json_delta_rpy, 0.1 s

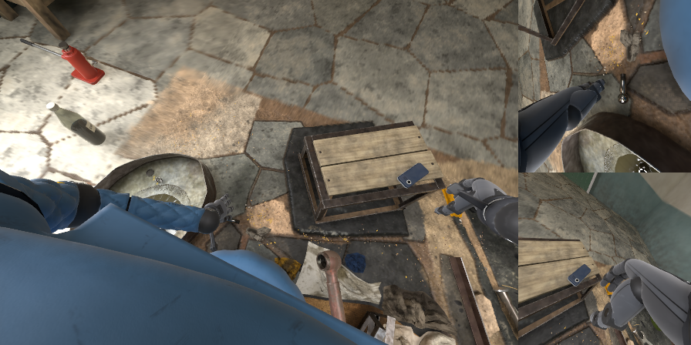R 600 -359 449, 0 0 -100, 91 -42 0, 50, tips 17 13 124, 27 80 125, 6 80 124, -13 41 66. L 336 259 148, -23 60 -77, -77 38 52, 27, tips 58 -103 74, 33 -143 96, 6 -149 106, -22 -144 97. Camera 294 23 964, 32 15 -93, 42 -91 0

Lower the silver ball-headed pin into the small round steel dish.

{"left": {"position": {"x": 2.1, "y": -1.3, "z": -2.7}, "rotation": {"roll": -2.0, "pitch": -1.4, "yaw": 3.3}}}
